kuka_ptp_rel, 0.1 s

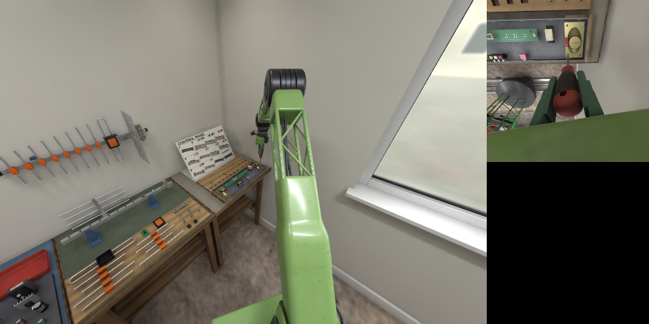R joints 15 45 83 0 51 -61, 944 -228 162, 0 0 -100, 73 -68 0, 32. Torso joints 615. Base. Camera 25 170 760, 79 -23 -56, -28 -96 0

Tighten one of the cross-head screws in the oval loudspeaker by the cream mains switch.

PTP_REL {A1 0.00, A2 0.07, A3 0.03, A4 0.00, A5 -0.09, A6 0.00}
GRIP(0.5)
